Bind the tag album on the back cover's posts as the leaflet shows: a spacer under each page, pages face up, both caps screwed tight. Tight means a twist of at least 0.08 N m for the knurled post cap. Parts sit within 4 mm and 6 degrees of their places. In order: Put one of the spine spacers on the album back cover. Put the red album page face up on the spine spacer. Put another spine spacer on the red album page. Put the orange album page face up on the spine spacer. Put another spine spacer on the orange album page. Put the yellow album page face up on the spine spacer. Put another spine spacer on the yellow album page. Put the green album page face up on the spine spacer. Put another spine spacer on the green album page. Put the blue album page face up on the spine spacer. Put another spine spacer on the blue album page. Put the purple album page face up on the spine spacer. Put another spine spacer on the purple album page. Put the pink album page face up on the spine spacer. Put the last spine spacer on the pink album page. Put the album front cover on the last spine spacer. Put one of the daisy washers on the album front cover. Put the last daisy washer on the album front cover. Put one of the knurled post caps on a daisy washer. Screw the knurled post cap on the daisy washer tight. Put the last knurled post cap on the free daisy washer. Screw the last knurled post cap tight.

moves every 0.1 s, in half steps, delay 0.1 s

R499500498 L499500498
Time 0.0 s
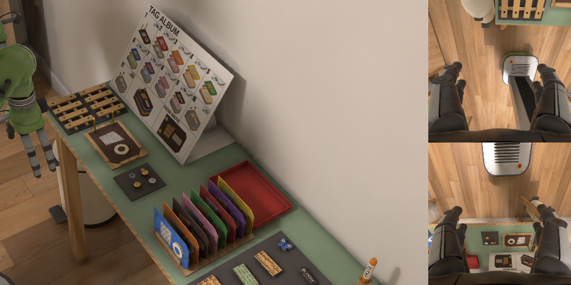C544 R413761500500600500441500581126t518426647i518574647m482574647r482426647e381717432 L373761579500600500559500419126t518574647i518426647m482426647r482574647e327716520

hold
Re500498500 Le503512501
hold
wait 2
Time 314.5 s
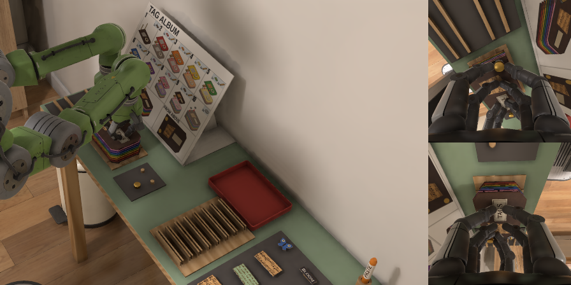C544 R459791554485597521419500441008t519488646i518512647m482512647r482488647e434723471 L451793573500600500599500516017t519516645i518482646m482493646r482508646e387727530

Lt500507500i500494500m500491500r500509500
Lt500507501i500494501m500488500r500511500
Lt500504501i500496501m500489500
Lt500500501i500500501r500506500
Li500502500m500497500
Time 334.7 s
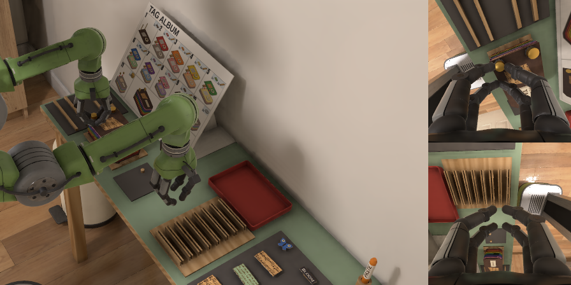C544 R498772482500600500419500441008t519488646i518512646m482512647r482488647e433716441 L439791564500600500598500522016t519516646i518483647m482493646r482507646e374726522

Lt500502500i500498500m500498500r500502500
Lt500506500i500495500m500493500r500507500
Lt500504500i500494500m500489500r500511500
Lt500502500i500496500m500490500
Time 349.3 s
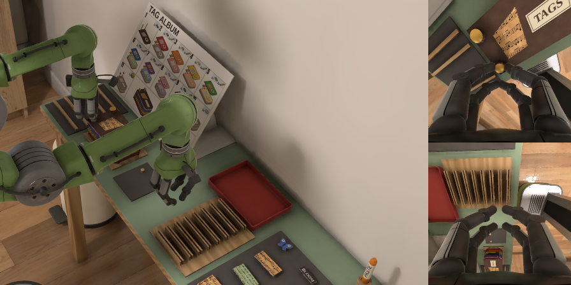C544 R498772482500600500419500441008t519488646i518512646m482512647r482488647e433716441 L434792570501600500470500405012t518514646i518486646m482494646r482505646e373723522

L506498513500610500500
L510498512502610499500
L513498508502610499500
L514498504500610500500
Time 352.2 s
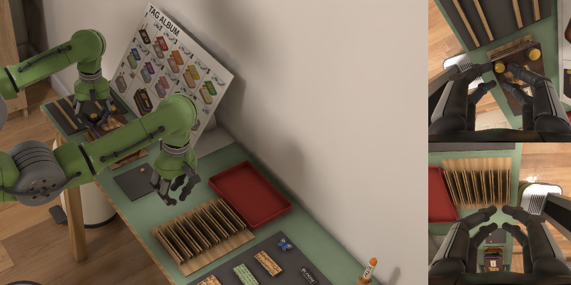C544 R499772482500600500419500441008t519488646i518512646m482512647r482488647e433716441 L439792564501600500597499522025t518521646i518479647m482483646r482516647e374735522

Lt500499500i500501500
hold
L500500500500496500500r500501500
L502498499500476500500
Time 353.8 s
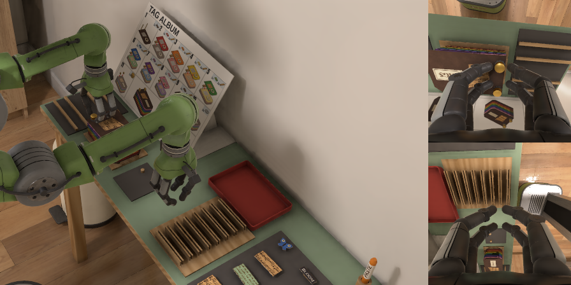C544 R499772482500600500419500441008t519488646i518512646m482512647r482488647e433716441 L441792572500600500415500553024t518520646i518480646m482480646r482520646e379727526

L483498505500390500500
L482498504500390500500
L481498500500390500500
L482500495500390500500
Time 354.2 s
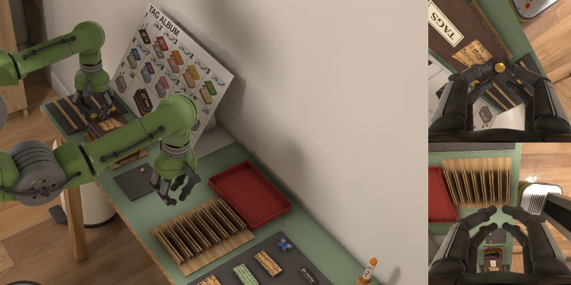C544 R498772482500600500419500441008t519488646i518512646m482512647r482488647e433716441 L437792573501600500404501472024t518520646i518480646m482480646r482520646e376724525

L484500490500390500500
L486500488500390500500
L488498487500390500500
L491498484500390500500
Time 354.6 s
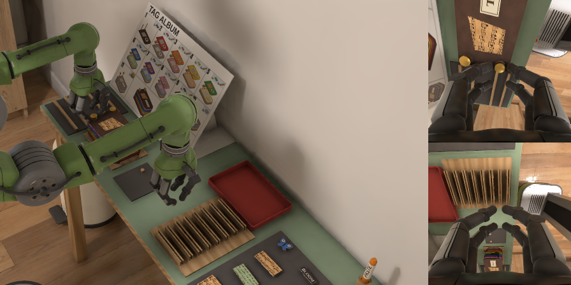C544 R498772482500600500419500441008t519488646i518512646m482512647r482488647e433716441 L434792571500600500447500415024t518520646i518480646m482480646r482520646e374721523

L495498483500390500500
L496500482499390498500
L500500481499390498500
L503500482498390501500
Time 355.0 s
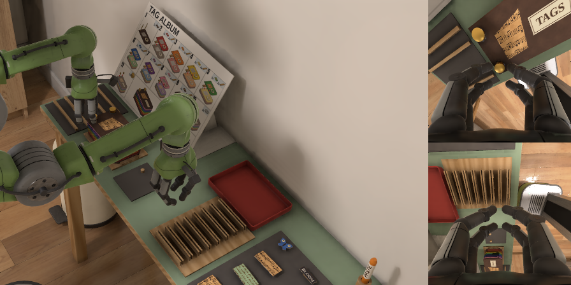C544 R498772482500600500419500441008t519488646i518512646m482512647r482488647e433716441 L434792567501600500538500407024t518520646i518480646m482480646r482520646e372718521

L506498486498390501500
L511498488500390500500
L512498490500394500500
L510498493500412500500
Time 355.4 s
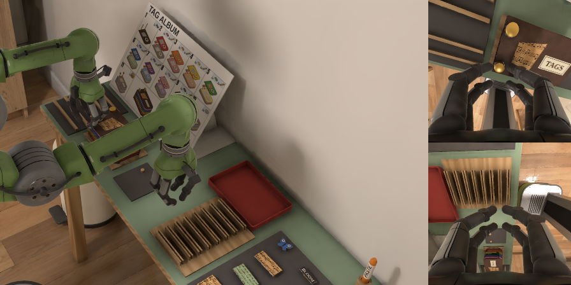C544 R499772482500600500419500441008t519488646i518512646m482512647r482488647e433716441 L437792565500600500590500455024t518520646i518480646m482480646r482520646e374715522

L507500496500434500500t500498500i500503500m500502500r500498500
L505498496499464498500t500496500i500505500m500504500r500495500
L501498497t500496500
L497500499500498500500t500496500i500502500m500504500r500495500
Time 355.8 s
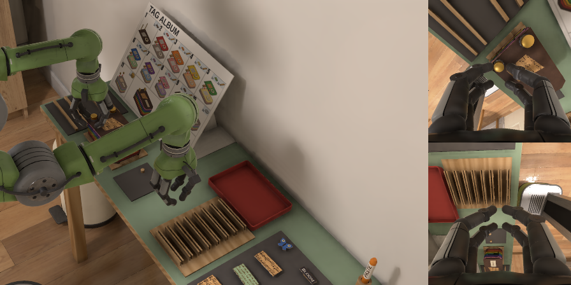C544 R498772482500600500419500441008t519488646i518512646m482512647r482488647e433716441 L438792564501600500599499485017t518516646i518483647m482483646r482516647e374713522

Lt500496500i500500499m500504500r500495500
Lt500496500m500504500r500495500
Lt500501500i500499500m500504500r500495500
Lm500504500r500495500
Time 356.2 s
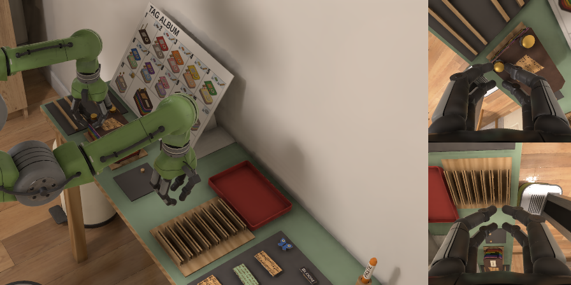C544 R499772482500600500419500441008t519488646i518512646m482512647r482488647e433716441 L438792564501600500599499486017t518515647i518482646m482488646r482510647e375713522

Lm500504500r500495500
Lm500504500r500495500
Lm500504500r500496500
Lm500504500
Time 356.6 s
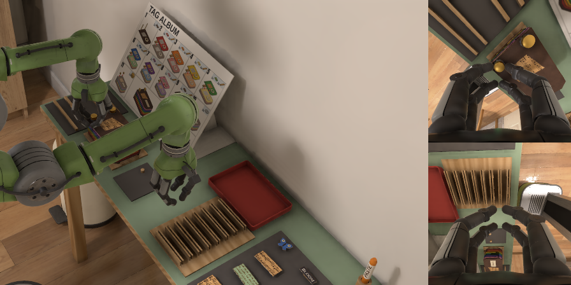C544 R498772482500600500419500441008t519488646i518512646m482512647r482488647e433716441 L438792564501600500599499486018t518516647i518482647m482492647r482506647e375713522

Lm500505500
Lt500495498i500508497m500507497r500492496
Lt500497500i500503500m500503499r500498499
L498498501500504500500t500498500i500501500
Re500498500 L496498501500524500500t500496499i500506498m500509497r500491497e497516499
L490498501500548500500t500491496i500515494m500516492r500484492
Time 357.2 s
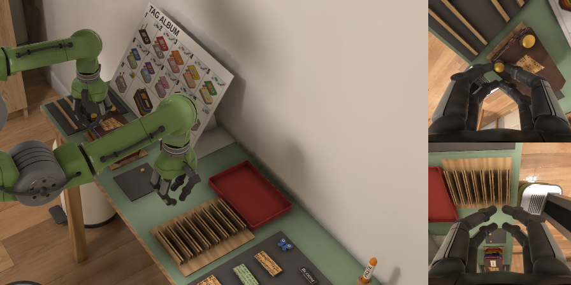C544 R499772482500600500419500441008t519488646i518512646m482512647r482488647e433716441 L438792564500600500598500478015t518514647i518483647m482493647r482506647e374715522

L487498504500576500500t500487494i500520491m500521489r500479488
L485498507500600500500
L487498511502608499500m500521489r500479488
L487498512502610499500r500479489
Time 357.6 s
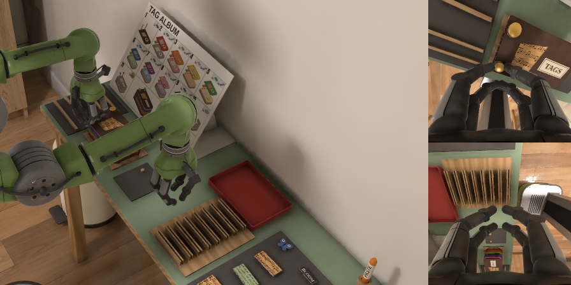C544 R498772482500600500419500441008t519488646i518512646m482512647r482488647e433716441 L435792565500600500569500428012t518513646i518485646m482494646r482504646e372718521

L492498515500610500500
L495498516500610500500
L499498515500610500500
L503498516502610499500
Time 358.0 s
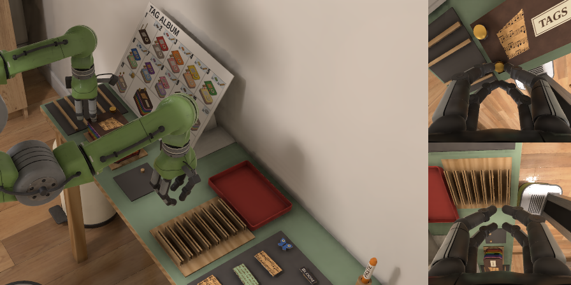C544 R498772482500600500419500441008t519488646i518512646m482512647r482488647e433716441 L434792569500600500482500402012t519513646i518485646m482494646r482505647e373720522

L507498515502612499500
L508498512500610500500
L512498511500610500500
L513498508500610500500
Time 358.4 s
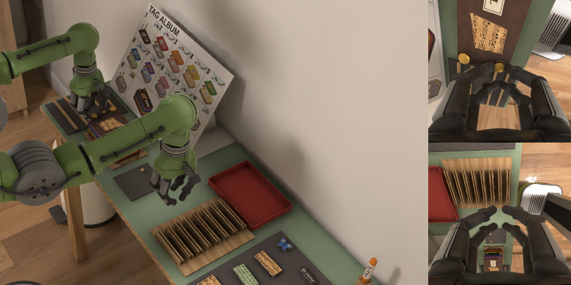C544 R498772482500600500419500441008t519488646i518512646m482512647r482488647e433716441 L435792572500600500421500439012t519513646i518485646m482494646r482505647e375723525

L516498503500610500500
L515498501500610500500
L516498497500610500500
L515498493502610499500
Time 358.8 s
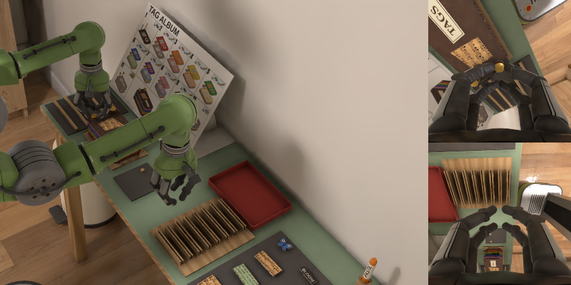C544 R498772482500600500419500441008t519488646i518512646m482512647r482488647e433716441 L439792573500600500402500518012t519513646i518485646m482494646r482505647e378725526

L513498489500610500500
L511498488500610500500
L510498484499610498500
L505498484500610500500
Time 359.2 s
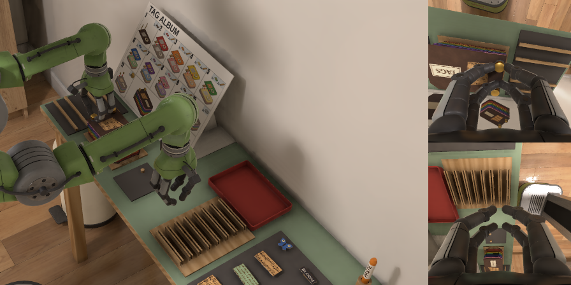C544 R499772482500600500419500441008t519488646i518512646m482512647r482488647e433716441 L442792571500600500457500590012t519514646i518485646m482494646r482505647e379727526

L501498483500610500500
L498498482500610500500
L496500480500610500500
L493500483500610500500
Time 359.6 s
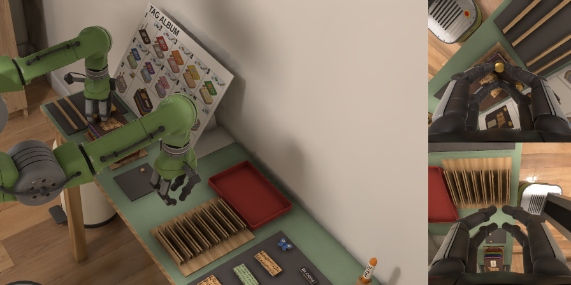C544 R499772482500600500419500441008t519488646i518512646m482512647r482488647e433716441 L443793567500600500539500592012t519513646i518485645m482494646r482505647e378730524

L487498485500610500500
L486498488500608500500
L487500492500590500500
L490498495500570500500t500490496i500514495m500517492r500483492
